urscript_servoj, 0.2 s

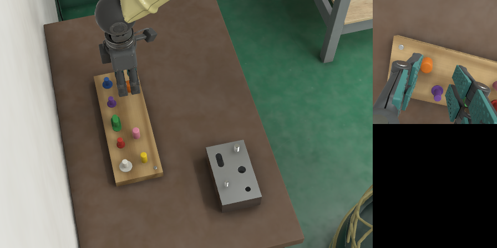R joints 127 1 17 74 -16 -56 0, 903 -92 900, 0 0 -100, -33 94 0, 45. Torso joints 537. Camera 632 761 2097, 8 -53 -85, -99 -13 -2
servoj([2.2185, 0.0140, 0.2901, 1.2832, -0.2857, -0.9794, -0.0070])
rq_move(153)
set_torso([0.537])

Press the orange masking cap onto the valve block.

servoj([2.2074, 0.0262, 0.2839, 1.2825, -0.2927, -0.9699, -0.0234])
rq_move(181)
